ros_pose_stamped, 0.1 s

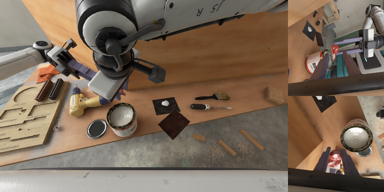R 378 86 1096, 36 17 -92, -85 47 -25, 36. L 419 171 1115, -43 -88 -22, -32 -8 95, 45. Base. Head 0 52. Camera 146 1 1366, 62 0 -78, 0 -100 0
right_pose: {position: {x: 0.3777, y: 0.0859, z: 1.0963}, orientation: {x: -0.516, y: 0.832, z: -0.024, w: 0.203}}
right_gripper: {position: 0.0359}
left_pose: {position: {x: 0.4187, y: 0.1707, z: 1.1147}, orientation: {x: 0.733, y: -0.268, z: -0.063, w: 0.622}}
left_gripper: {position: 0.0455}
base: {forward: 0.0000, left: 0.0000, turn_left: 0.000}
head: {pan: 0.000, tilt: 0.901}

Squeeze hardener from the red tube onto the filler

right_pose: {position: {x: 0.3781, y: 0.0854, z: 1.0966}, orientation: {x: -0.516, y: 0.832, z: -0.023, w: 0.205}}
right_gripper: {position: 0.0332}
left_pose: {position: {x: 0.4186, y: 0.1706, z: 1.1153}, orientation: {x: 0.734, y: -0.267, z: -0.060, w: 0.622}}
base: {forward: -0.0001, left: 0.0000, turn_left: 0.000}
